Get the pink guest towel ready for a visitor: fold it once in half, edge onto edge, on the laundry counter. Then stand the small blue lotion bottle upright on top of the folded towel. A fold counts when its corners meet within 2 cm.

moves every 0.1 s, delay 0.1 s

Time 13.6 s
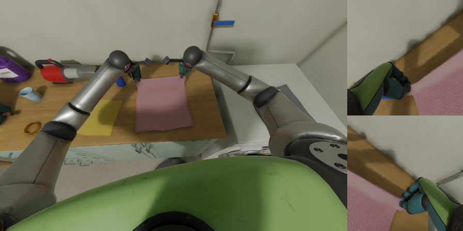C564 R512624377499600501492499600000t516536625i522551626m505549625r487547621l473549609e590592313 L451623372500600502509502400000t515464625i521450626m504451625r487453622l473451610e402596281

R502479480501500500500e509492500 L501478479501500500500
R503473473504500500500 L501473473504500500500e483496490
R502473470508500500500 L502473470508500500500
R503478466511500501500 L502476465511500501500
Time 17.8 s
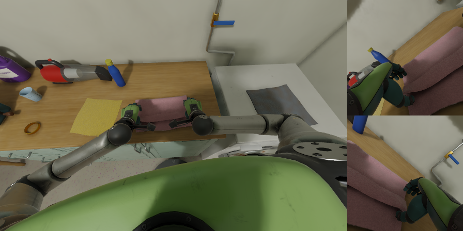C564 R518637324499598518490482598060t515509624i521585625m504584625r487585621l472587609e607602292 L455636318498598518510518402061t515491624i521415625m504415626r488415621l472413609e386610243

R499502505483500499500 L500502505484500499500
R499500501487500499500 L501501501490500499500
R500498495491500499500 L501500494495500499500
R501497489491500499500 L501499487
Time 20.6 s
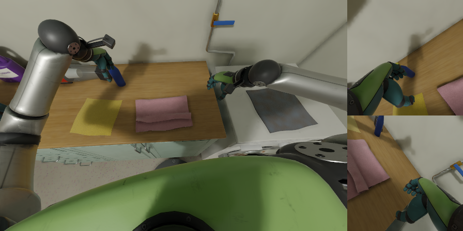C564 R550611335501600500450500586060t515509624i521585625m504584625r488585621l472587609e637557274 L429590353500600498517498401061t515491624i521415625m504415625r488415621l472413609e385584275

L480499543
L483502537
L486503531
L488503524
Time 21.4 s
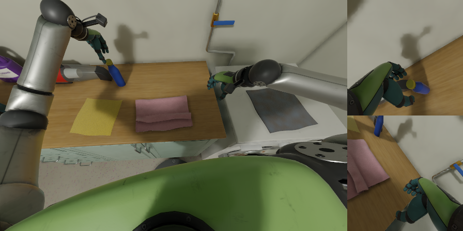C564 R550611335501600500450500586060t515509624i521585625m504584625r488585621l472587609e637557274 L418590377500600499517499402061t515491624i521415625m504415625r488415621l472413609e391579283

hold
L503499487
L506499473501501500500
L508499462504506498500
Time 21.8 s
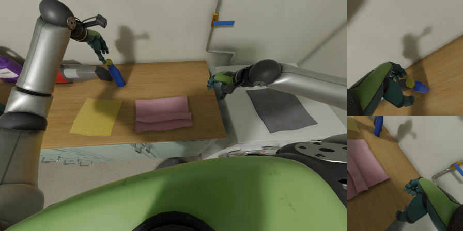C564 R550611335501600500450500586060t515509624i521585625m504584625r488585621l472587609e637557274 L420590371500600500517500401061t515491624i521415625m504415625r488415621l472413609e388581280

L510501458507511496500e475514462
L510504459509514496500
L510505463509515495500
L510507467509515495500
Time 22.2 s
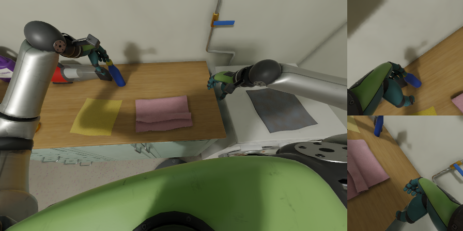C564 R550611335500600500450500586060t515509624i521585625m504584625r488585621l472587609e637557274 L424591355506599513498513401061t515491624i521415625m504415625r488415621l472413609e378588262

L510508471509515495500
L510509473509515495500
L509510475509515495500
L509511476510515495500
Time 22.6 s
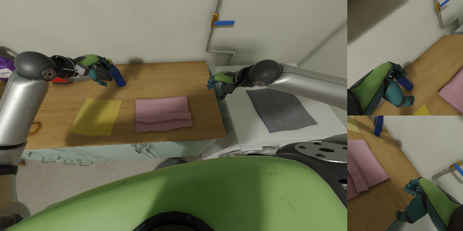C564 R550611335500600500450500586060t515509624i521585625m504584625r488585621l472587609e637557274 L428594345515596522481525405061t515491624i521415625m504415625r488415621l472413609e373591249

L509512477510515494500
L509513478509515495500
L509514479509515495500
L510515479510515495500
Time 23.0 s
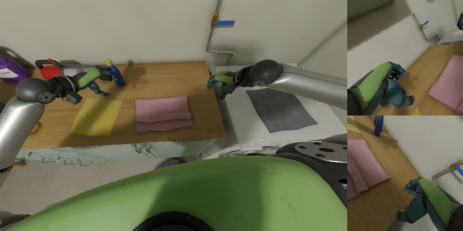C564 R550611335500600500450500586060t515509624i521585625m504584625r488585621l472587609e637557274 L433600334530590532460542418061t515491624i521415625m504415625r488415621l472413609e368590228

L510516480510514495500
L510516481509514495500
L509518481509515495500
L510520481510515495500
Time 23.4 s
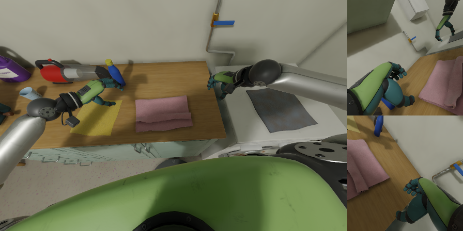C564 R550611335501600500450500586060t515509624i521585625m504584625r488585621l472587609e637557274 L437606327542583536449554433061t515491624i521415625m504415625r488415621l472413609e367589220

L512522481510514495500
L513527481510515496500
L513530482509514496500
L513532486507511497500
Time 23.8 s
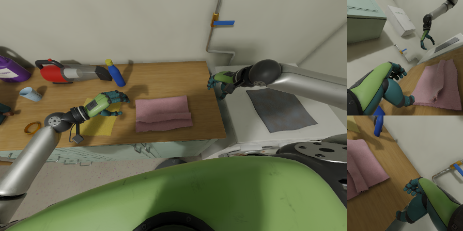C564 R550611335501600500450500586060t515509624i521585625m504584625r488585621l472587609e637557274 L443616318555574538441567454061t515491624i521415625m504415625r488415621l472413609e375600212

L512531491505508498500
L509526496
L506520498
L503511499
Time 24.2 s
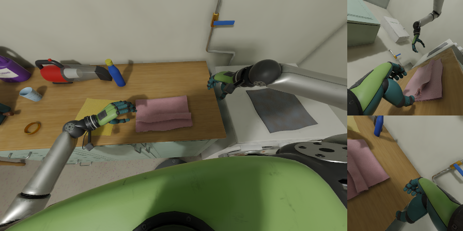C564 R550611335501600500450500586060t515509624i521585625m504584625r488585621l472587609e637557274 L448629315561570537440571464061t515491624i521415625m504415625r488415621l472413609e386612209

hold
hold
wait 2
L504503503
L509505506
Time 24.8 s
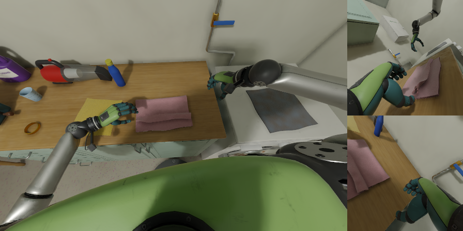C564 R550611335501600500450500586060t515509624i521585625m504584625r488585621l472587609e637557274 L448630315561571536439571464061t515491624i521415625m504415625r488415621l472413609e387613210

L513505507
L514504505
L514502503e502502506
L515501501
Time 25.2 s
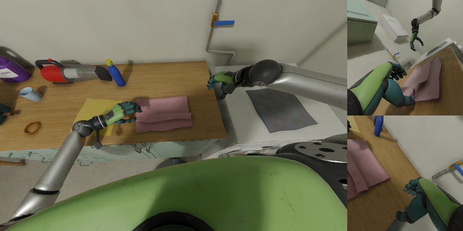C564 R550611335501600500450500586060t515509624i521585625m504584625r488585621l472587609e637557274 L453632317561571536439571464061t515491624i521415625m504415625r488415621l472413609e388615212

L515499500
L515498499
L514497498
L513497498
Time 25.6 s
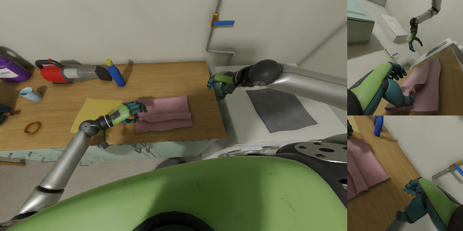C564 R550611335501600500450500586060t515509624i521585625m504584625r488585621l472587609e637557274 L459632317561571536439571464061t515491624i521415625m504415625r488415621l472413609e389616214

L508498499
hold
L500500499
hold
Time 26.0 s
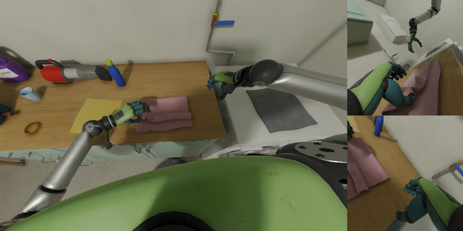C564 R550611335501600500450500586060t515509624i521585625m504584625r488585621l472587609e637557274 L463631317561571536439571464061t515491624i521415625m504415625r488415621l472413609e390616214

R498501499 L499500500
R489503496497503500500 L496500500
R480505492493506499500 L492500500
R474506491491509497500 L490501500
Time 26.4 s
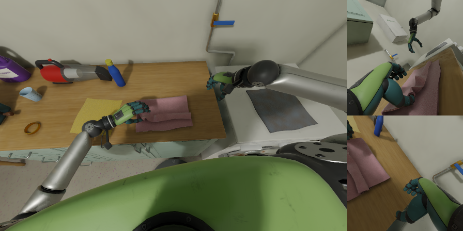C564 R547612334501600497452503588060t515509624i521585625m504584625r488585621l472587609e635564278 L462631317561571536439571464061t515491624i521415625m504415625r488415621l472413609e389616213

R473506491490510496500 L490501500
R473506491488511496500 L490500500
R475507491488511496500e465529535 L490500500500501500500
R476508491488511496500 L491500501
